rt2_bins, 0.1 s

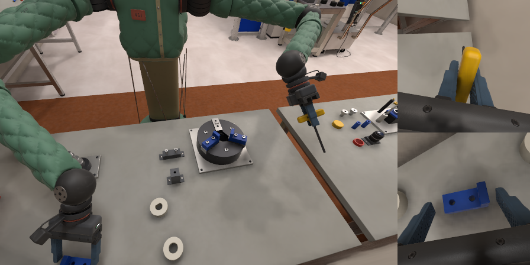R 1043 -171 41, 63 -13 -77, -20 -98 0, 90. L 757 568 230, 73 34 -60, 69 -28 67, 17. Camera 1131 113 648, -64 12 -76, 11 99 6

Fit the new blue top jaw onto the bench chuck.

0 130 128 123 128 128 128 45 128 128 128 128 128 128 255
